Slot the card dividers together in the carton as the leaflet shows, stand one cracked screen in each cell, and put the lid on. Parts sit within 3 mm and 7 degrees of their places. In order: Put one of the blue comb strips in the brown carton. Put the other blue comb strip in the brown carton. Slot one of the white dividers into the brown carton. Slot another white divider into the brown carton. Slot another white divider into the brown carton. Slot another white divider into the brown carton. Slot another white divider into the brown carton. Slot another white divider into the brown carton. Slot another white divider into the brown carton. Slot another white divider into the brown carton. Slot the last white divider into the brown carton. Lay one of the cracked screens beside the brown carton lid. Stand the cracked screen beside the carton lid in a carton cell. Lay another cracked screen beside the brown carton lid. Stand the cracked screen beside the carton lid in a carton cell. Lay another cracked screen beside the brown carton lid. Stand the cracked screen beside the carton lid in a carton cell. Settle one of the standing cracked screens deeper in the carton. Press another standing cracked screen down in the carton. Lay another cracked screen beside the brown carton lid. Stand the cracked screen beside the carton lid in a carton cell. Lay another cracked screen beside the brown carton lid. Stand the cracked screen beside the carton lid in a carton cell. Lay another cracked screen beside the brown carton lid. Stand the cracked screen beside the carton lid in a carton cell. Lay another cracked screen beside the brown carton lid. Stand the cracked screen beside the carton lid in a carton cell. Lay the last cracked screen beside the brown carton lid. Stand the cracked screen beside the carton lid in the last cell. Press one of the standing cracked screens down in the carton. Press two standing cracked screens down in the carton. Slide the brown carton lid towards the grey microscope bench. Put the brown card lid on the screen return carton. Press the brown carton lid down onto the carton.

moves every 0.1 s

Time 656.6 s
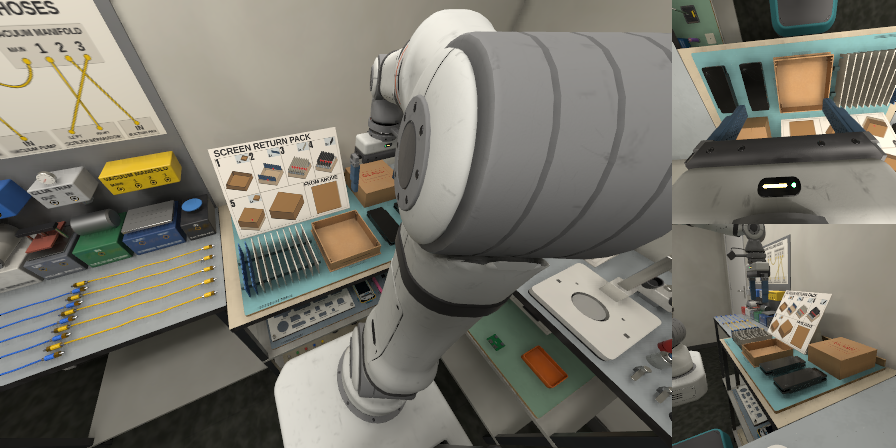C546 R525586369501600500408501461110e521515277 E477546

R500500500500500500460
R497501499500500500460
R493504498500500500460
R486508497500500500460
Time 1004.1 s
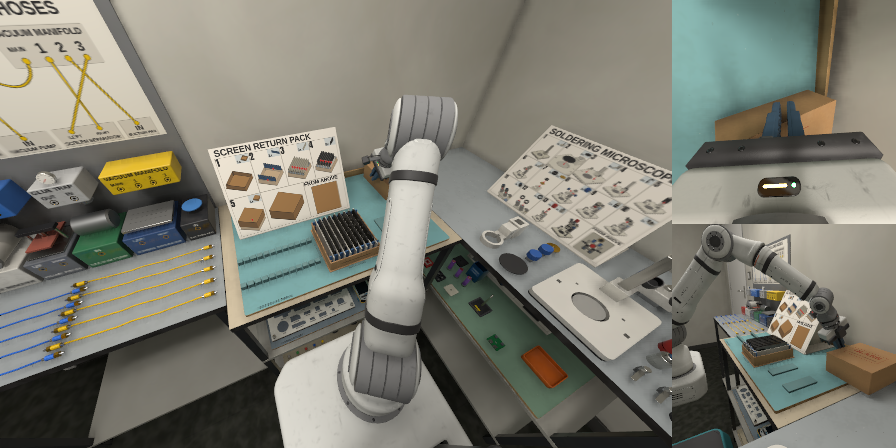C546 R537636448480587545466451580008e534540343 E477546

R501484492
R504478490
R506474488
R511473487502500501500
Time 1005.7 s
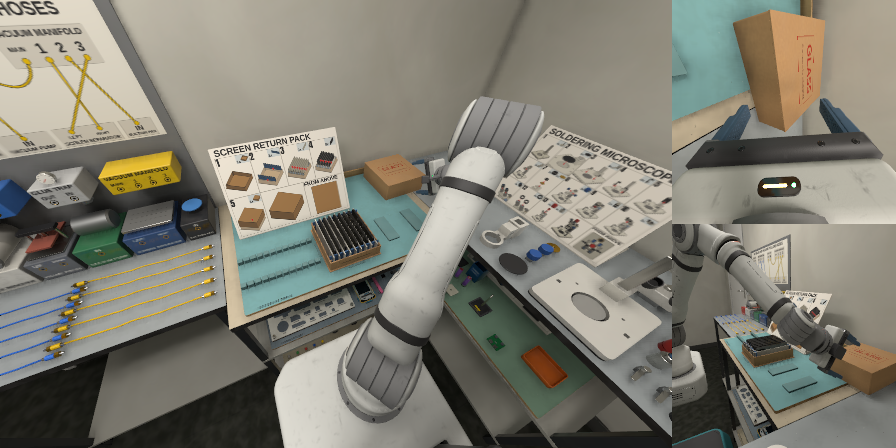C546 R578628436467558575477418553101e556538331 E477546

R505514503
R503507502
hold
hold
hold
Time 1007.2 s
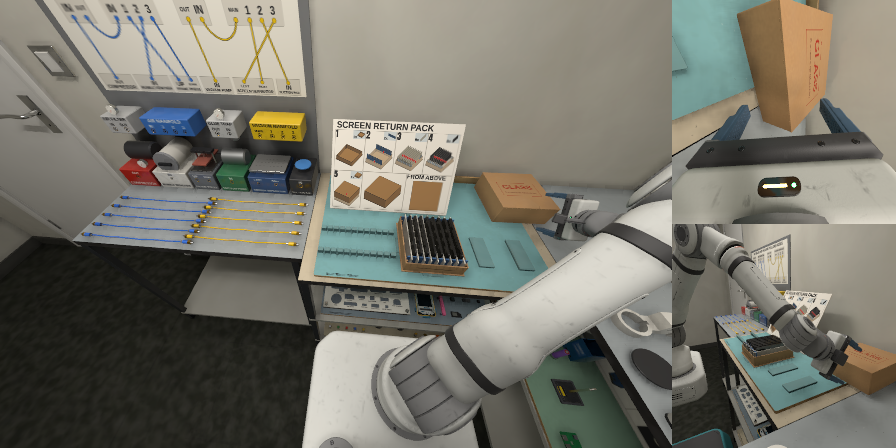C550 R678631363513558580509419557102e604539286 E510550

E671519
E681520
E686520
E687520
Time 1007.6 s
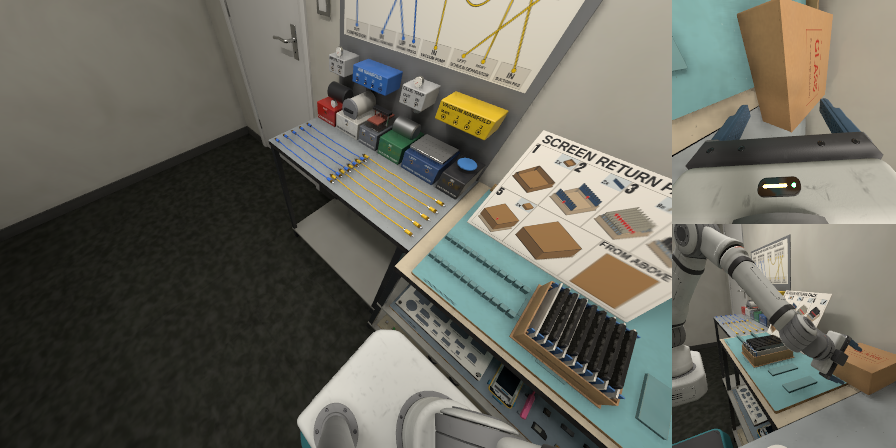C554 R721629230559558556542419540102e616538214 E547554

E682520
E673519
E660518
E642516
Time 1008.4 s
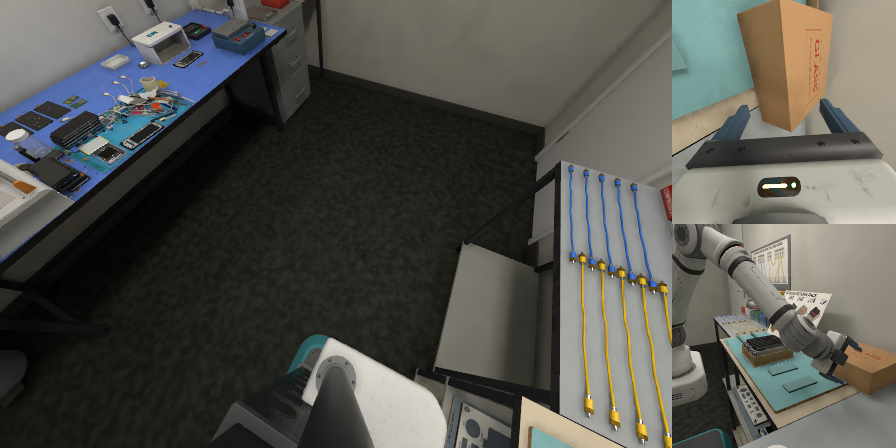C561 R572627027573558463552419474102e521536120 E617562

hold
hold
hold
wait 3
E499500
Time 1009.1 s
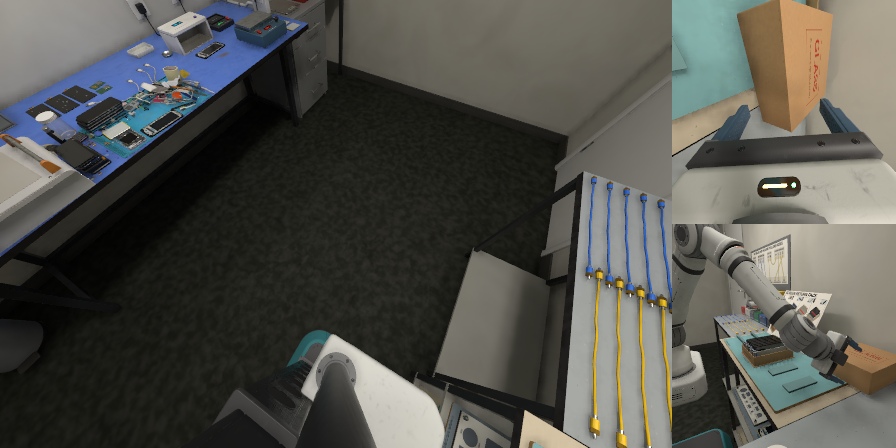C562 R562627024571558460550419471102e515535119 E620562

E491498
E473496
E450492
E423488
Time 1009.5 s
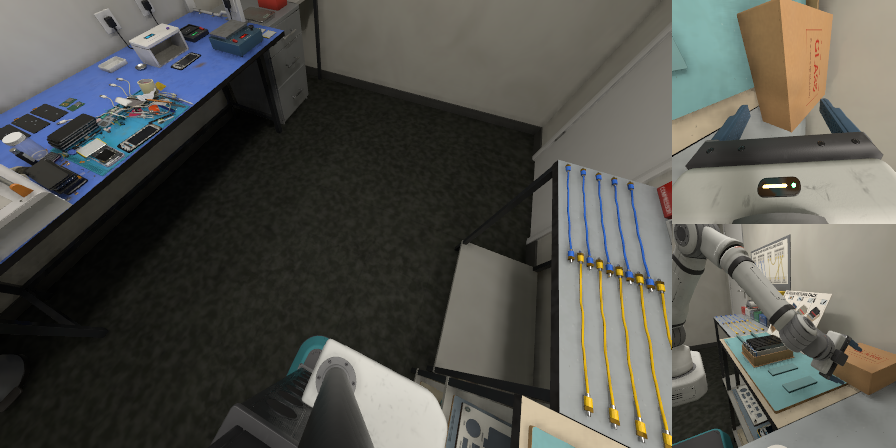C561 R579627029574558466553419476102e525536121 E615561

E397484
E374480
E353477
E337475
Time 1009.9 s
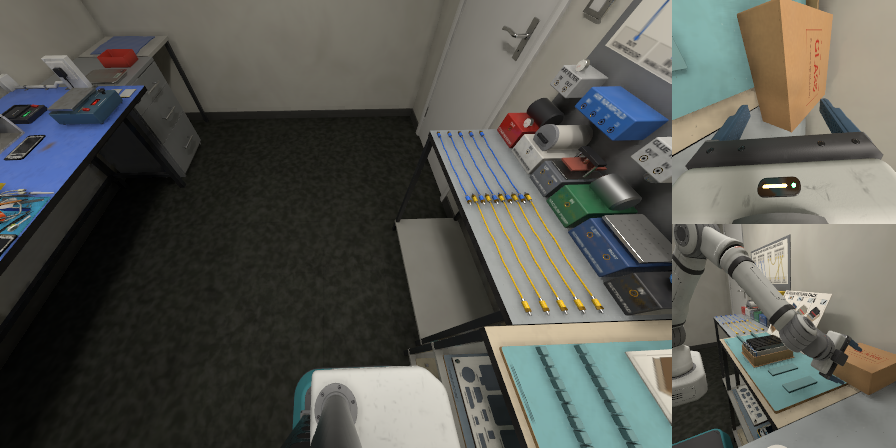C557 R664628087581558503558419502102e575537144 E588557

E324473
E317472
E314471
E315471
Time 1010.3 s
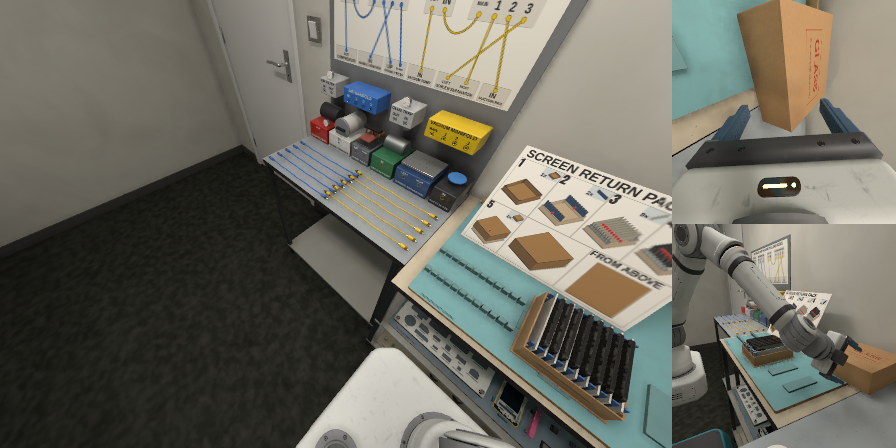C550 R721630236557558558541419541102e616539216 E545550

E321472
E332474
E348477
E368480
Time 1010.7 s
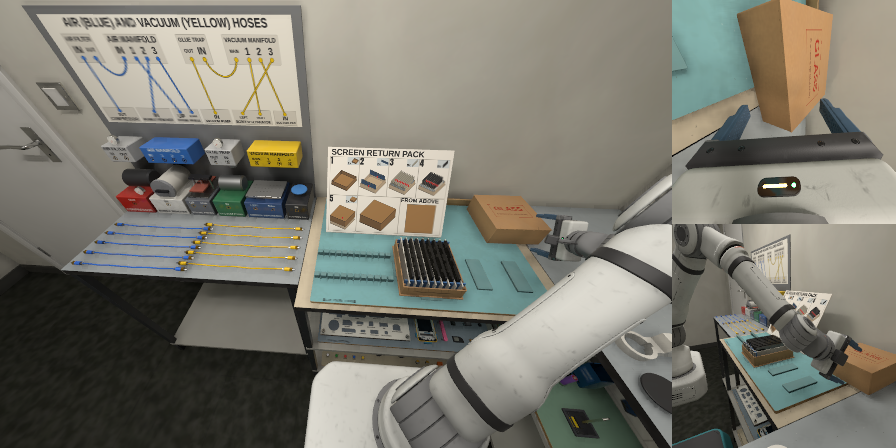C543 R652633391499558581499419558102e593541302 E500543

E391483
E416487
E444491
hold
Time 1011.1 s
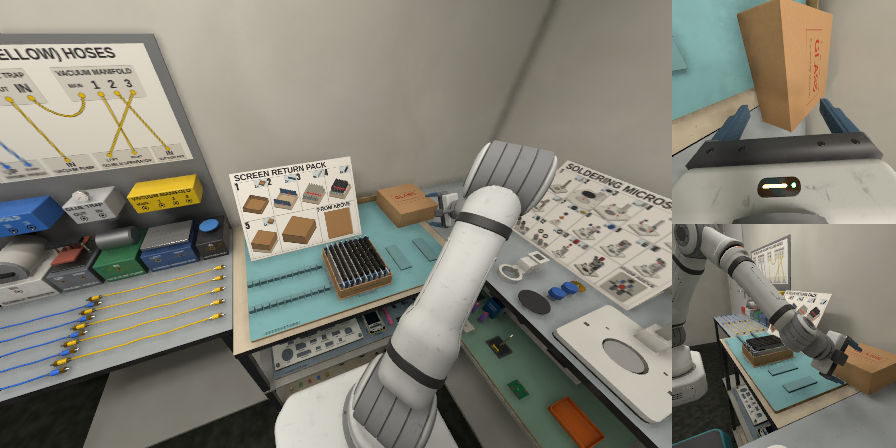C540 R588634432471558576479419554102e563542329 E480540

hold
hold
hold
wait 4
R500500501 B499500500
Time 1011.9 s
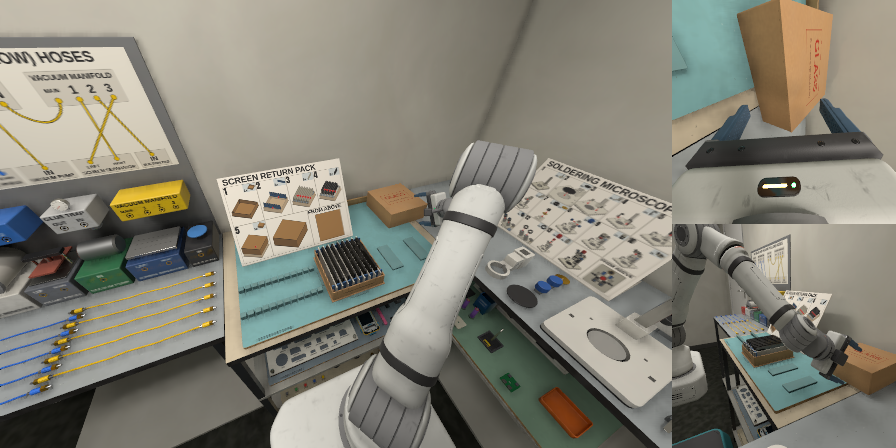C540 R583634435469558575478419554102e560542331 E478540

R499500502 B498500500
R499500502 B497500500
R498499503 B496500500
R498499505 B495500500
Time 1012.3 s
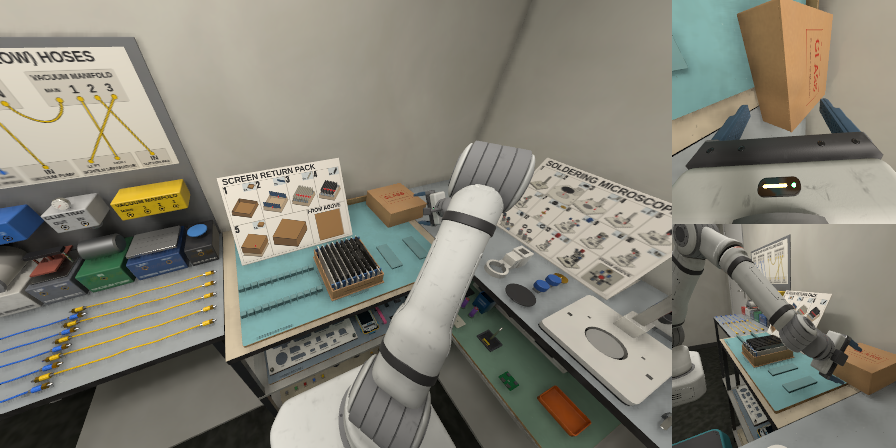C540 R582634436469558575478419554102e560542331 E478540

R498500506 B494500500
R497501507 B493500500
R497500507 B492500500
R496499508 B491500500
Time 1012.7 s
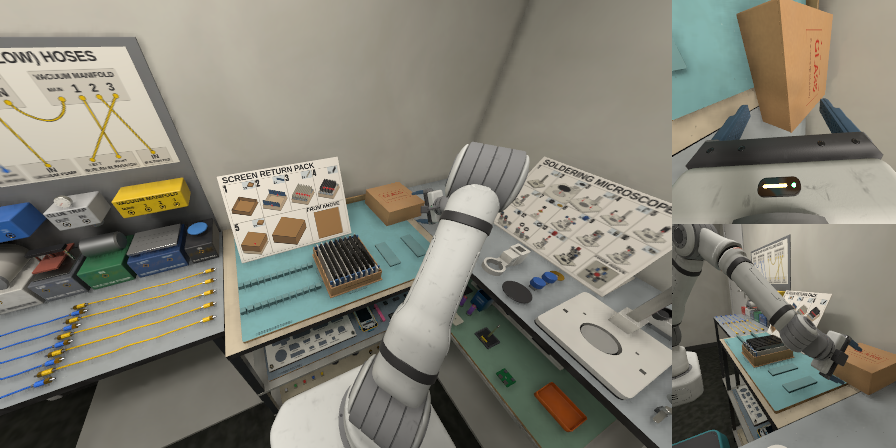C540 R581634439469558575478419554102e559543333 E478540

R497500509 B490500500
R496500510 B489500500
R496500511 B488500500
R495499512 B487500500
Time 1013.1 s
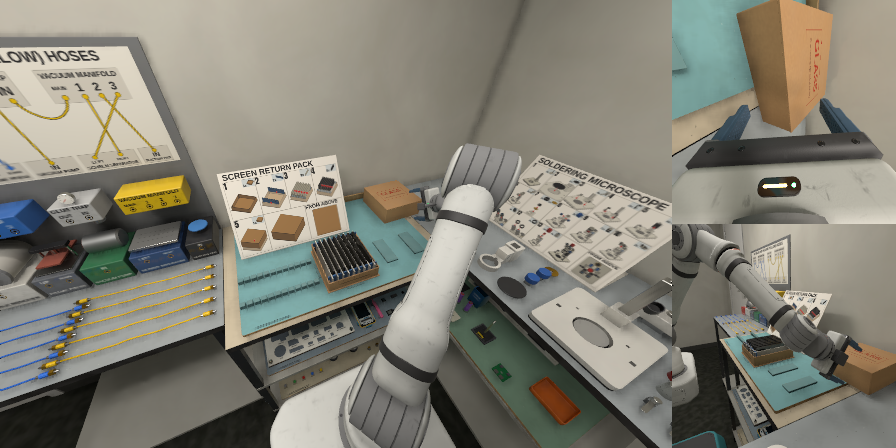C540 R579634443469558575478419554102e559545335 E478540

R495500512 B487500500
R495500512 B486500500
R495499513 B485500500
R494499514 B484500500
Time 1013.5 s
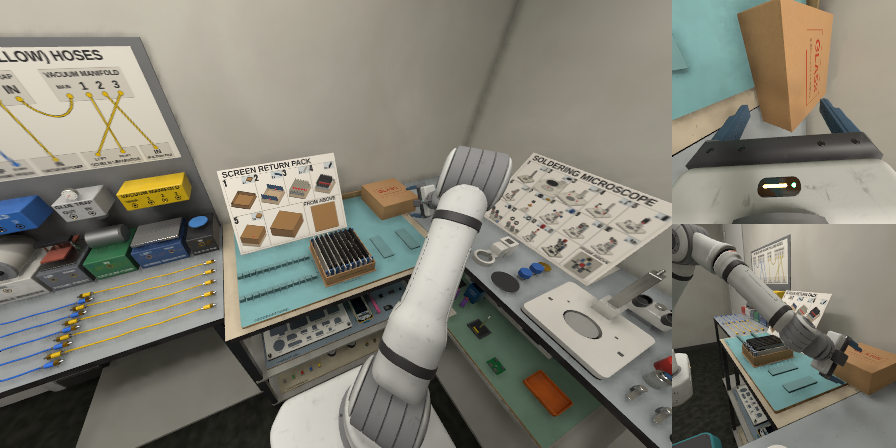C540 R577634448469558575478419554102e558547338 E478540

R494499515 B484500500
R494501515 B484500500
R494500515 B483500500
R493500516 B483500500
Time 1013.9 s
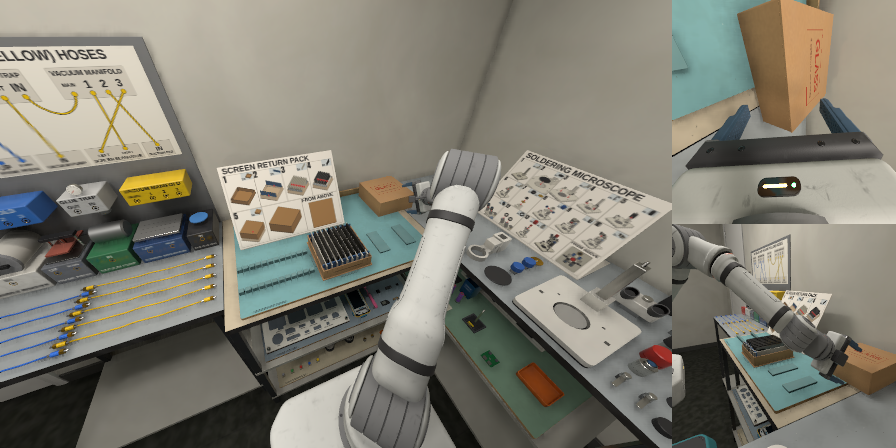C540 R575634454469558575478419554102e557549341 E478540

R494499516 B482500500
R494500517 B482500500
R493499516 B482500500
R493499517 B482500500
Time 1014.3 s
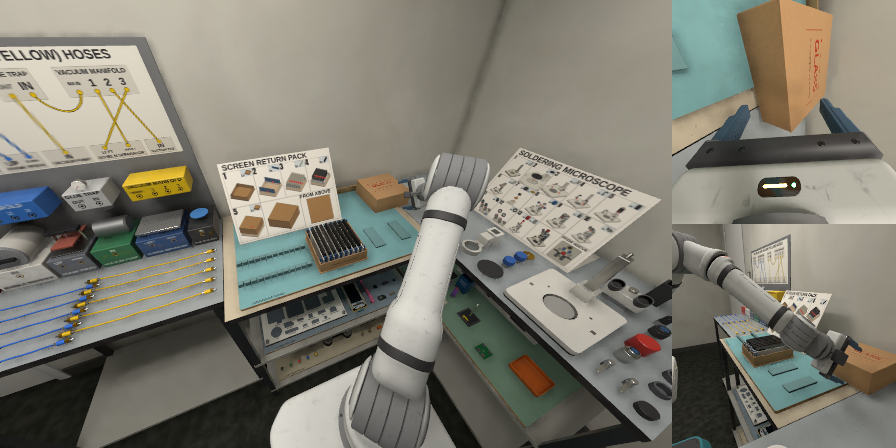C540 R571634462469558575478419554102e555553346 E478540

R493500517 B482500500
R494499516 B482500500
R493500516 B482500500
R493500516 B482500500
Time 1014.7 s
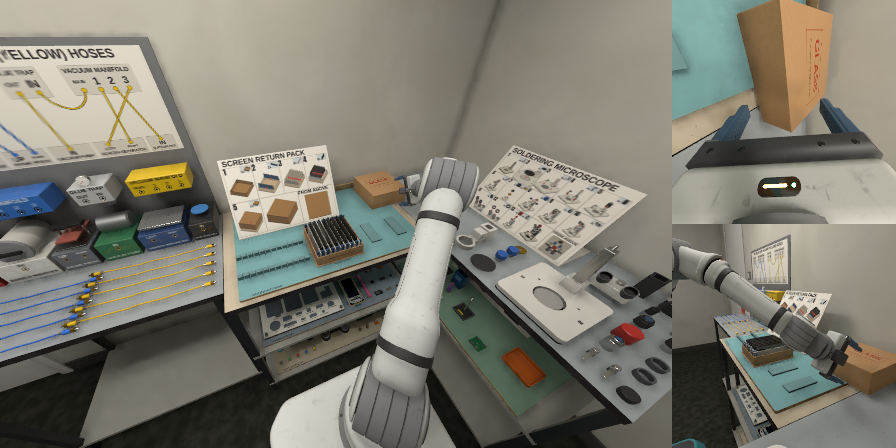C540 R569634468469558575478419554102e555556349 E478540

R494500516 B482500500
R493500516 B482500500
R494499516 B482500500
R494499516 B483500500
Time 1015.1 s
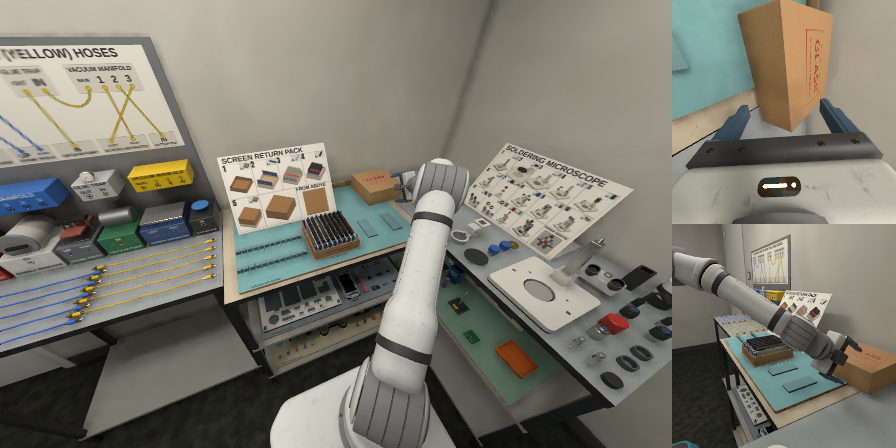C540 R566634474469558575478419554102e553560352 E478540

R494500515 B484500500
R494500515 B484500500
R494500514 B484500500
R495499513 B485500500
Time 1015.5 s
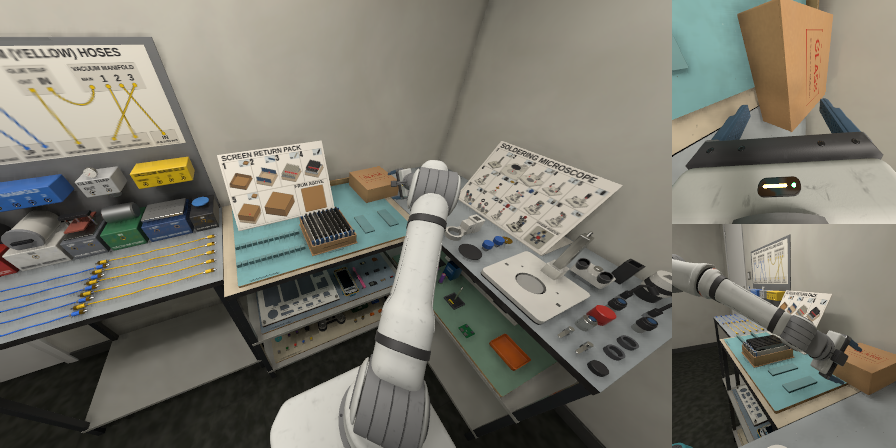C540 R564634481469558575478419554102e552565357 E478540

R495500512 B486500500
R495500512 B487500500
R496499511 B487500500
R495500511 B488500500
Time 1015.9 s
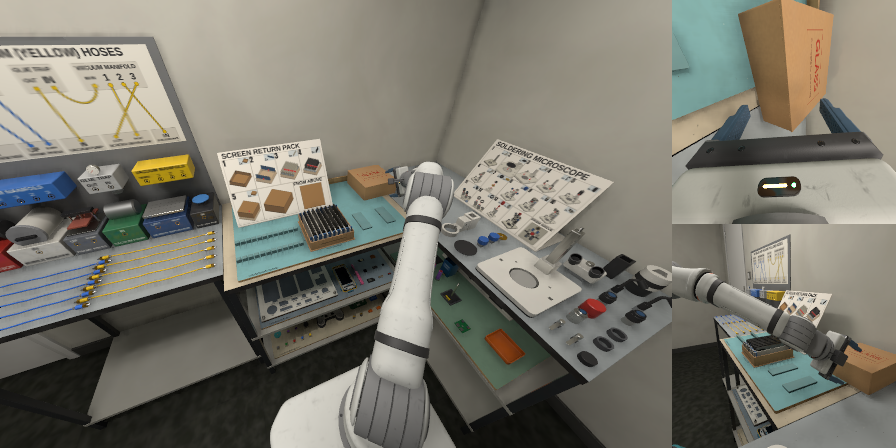C540 R562634486469558575478419554102e551569359 E478540

R496499510 B489500500
R496499509 B490500500
R497500508 B491500500
R497500507 B492500500
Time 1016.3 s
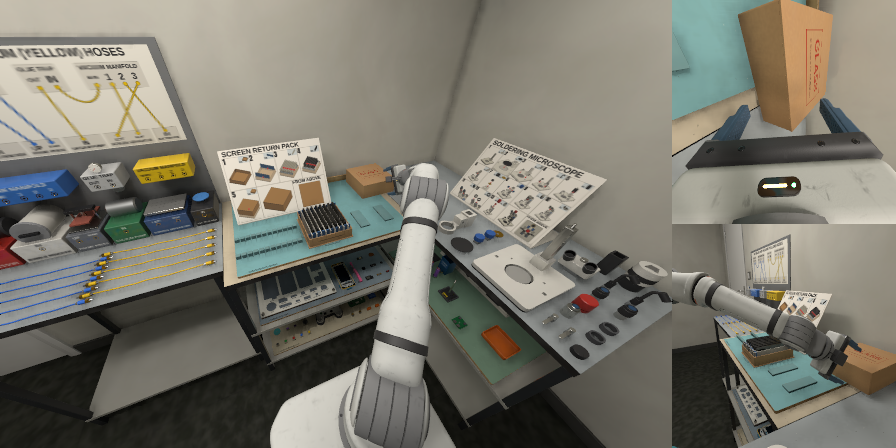C540 R560634490469558575478419554102e550572361 E478540

R498500507 B493500500
R498500505 B494500500
R498499505 B495500500
R498500504 B496500500
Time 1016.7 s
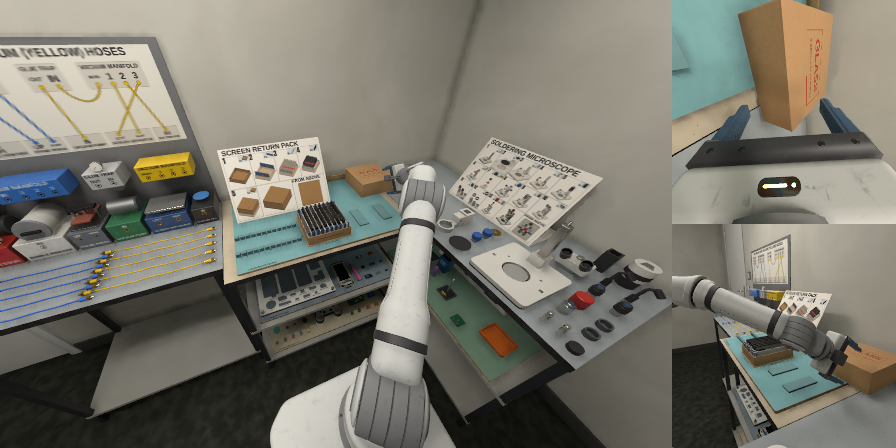C540 R559634492469558575478419554102e550575362 E478540

B497500500
R499500501
hold
hold
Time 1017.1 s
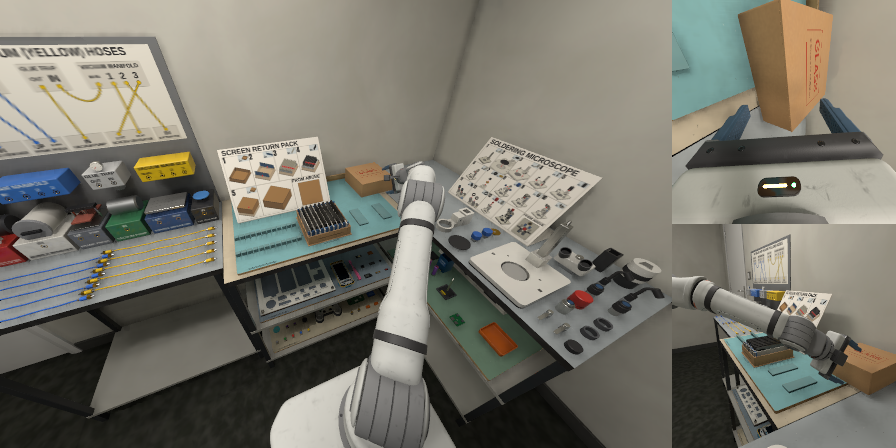C540 R559634492469558575478419554102e550576363 E478540

hold
hold
R499502502
R497504505
R495507509500499500500
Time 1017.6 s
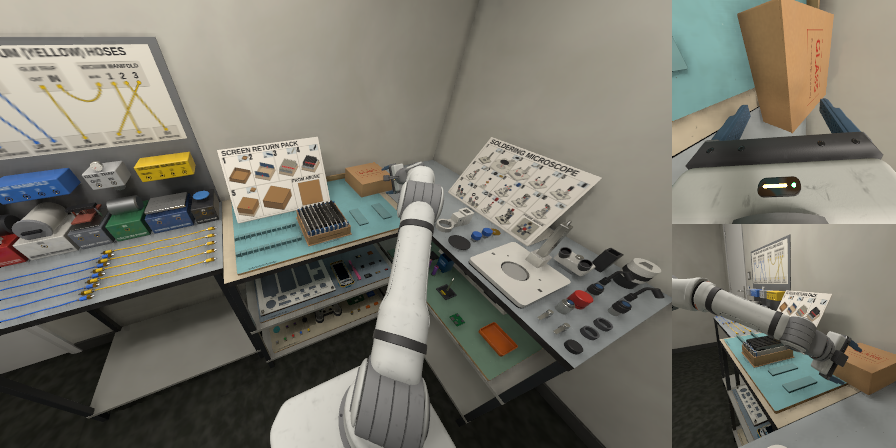C540 R558635493469558575478419554102e550577364 E478540

R494509512500498500500
R494511513
R495510513500499500500
R495508510
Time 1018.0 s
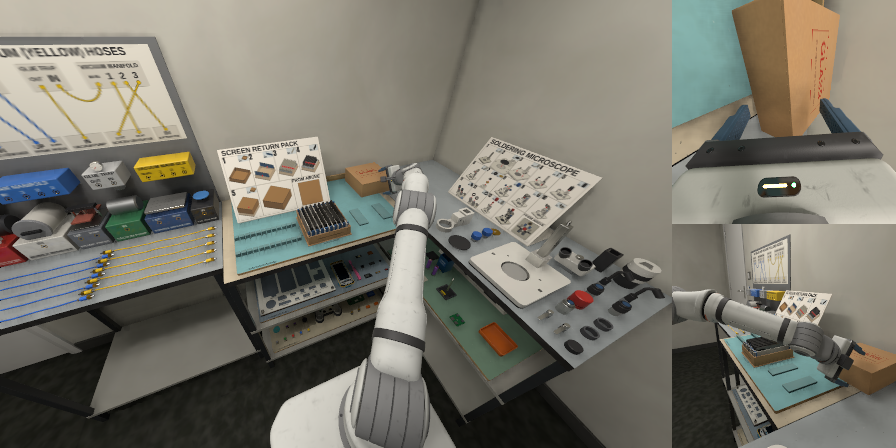C540 R556639498467558574477419553102e549586367 E478540

R497508508500499500500
R497506506
R498504505
R498503503
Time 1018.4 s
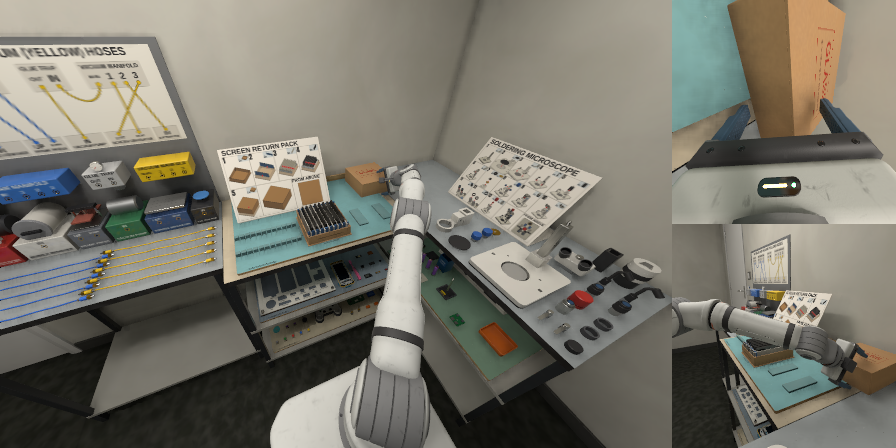C540 R555642501467558574476419553102e549593369 E478540

R499503503
hold
R500501501
hold
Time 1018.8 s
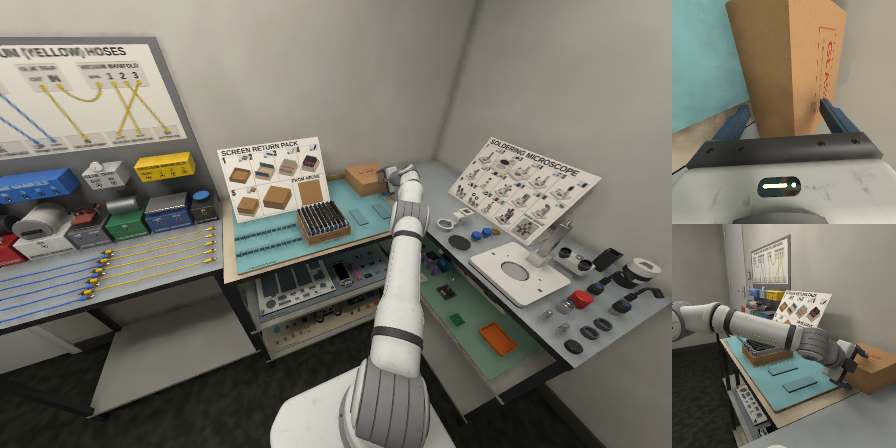C540 R554642502467558574476419553101e549595370 E478540

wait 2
R499502501
hold
R499502502
R499502503
R498502503
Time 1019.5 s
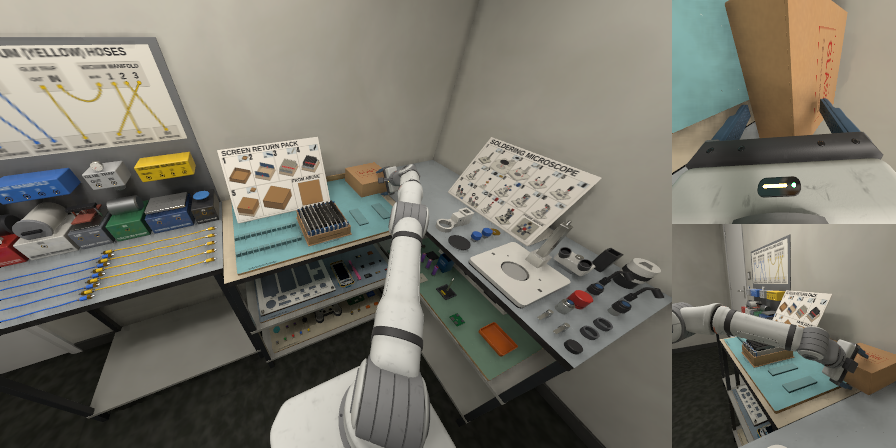C540 R554642502467559574476419554101e549596370 E478540

R498502504
R498502504
R498502504
hold
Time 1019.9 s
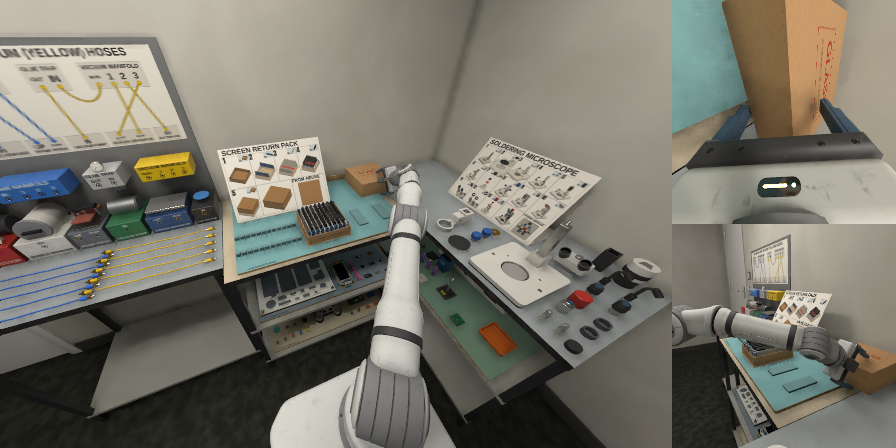C540 R554642503467559574476419554101e549598371 E478540

hold
R499502503
hold
hold
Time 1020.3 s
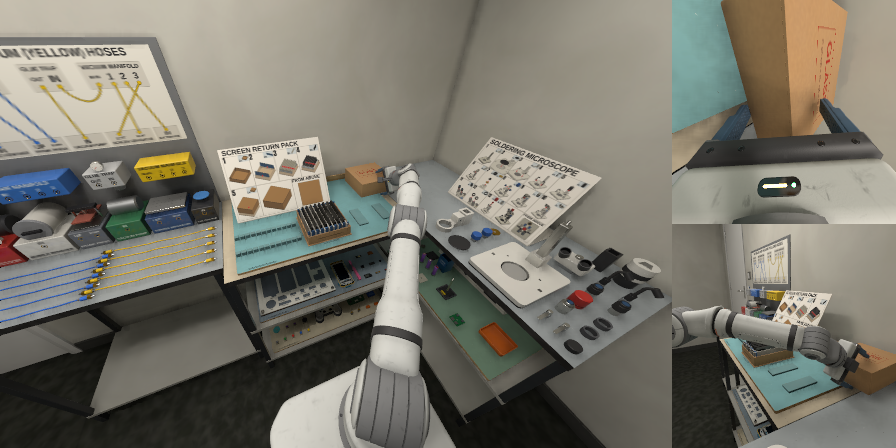C540 R554642503467559574476419554101e549599371 E478540

R499501501
R500499499
R500498499
R500497499499500499509
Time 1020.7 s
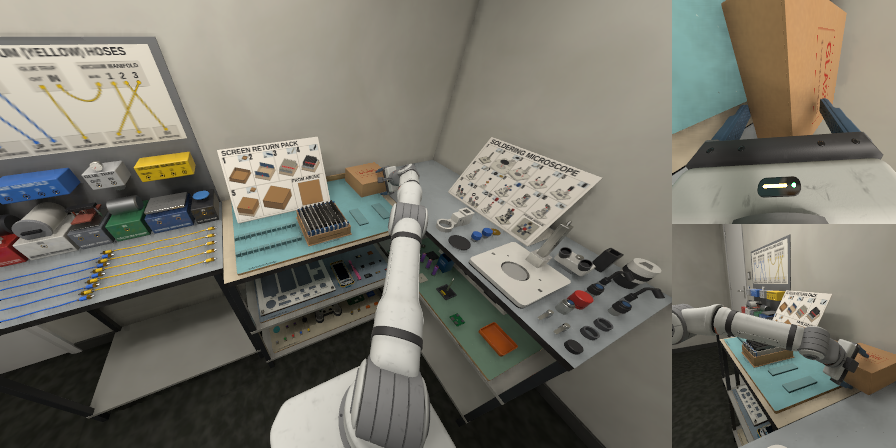C540 R554642503467559574476419553102e549597371 E478540

R500497499497500499500
R500497500495500498500
R500498501495500498500
R500499500497500498500
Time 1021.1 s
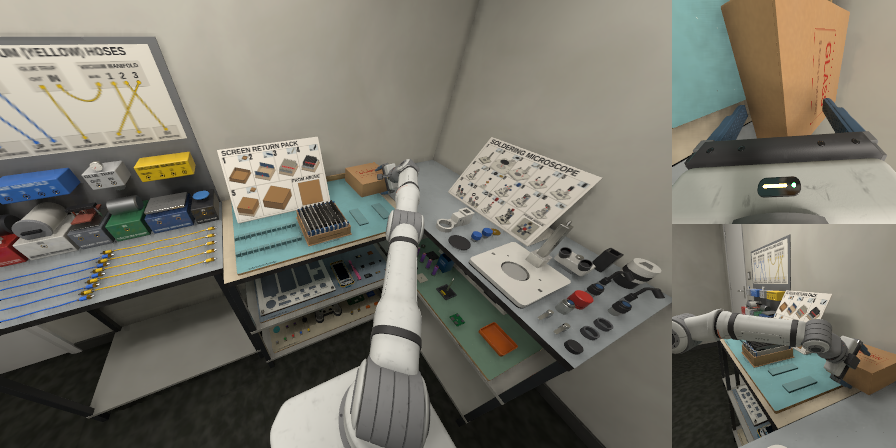C540 R554641503468564570474423558110e548604372 E478540

R500501499498500499500e500519502
hold
hold
hold
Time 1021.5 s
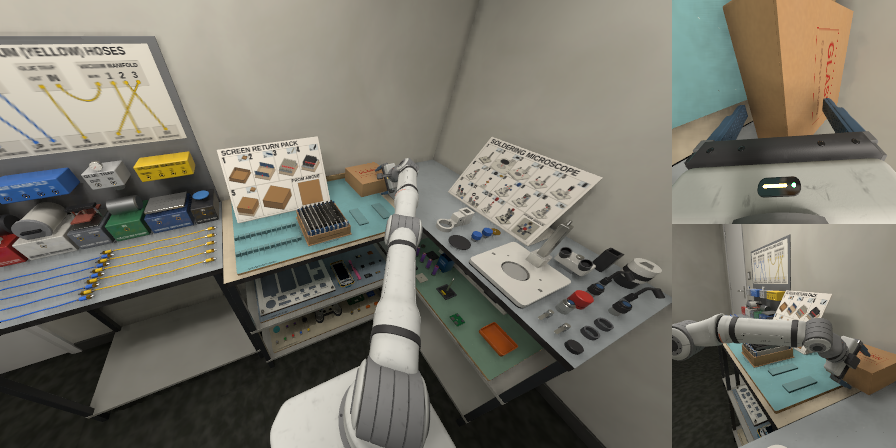C540 R554641502469565569473424559110e548609372 E478540

hold
hold
Re500494500
R501500498 B502500500
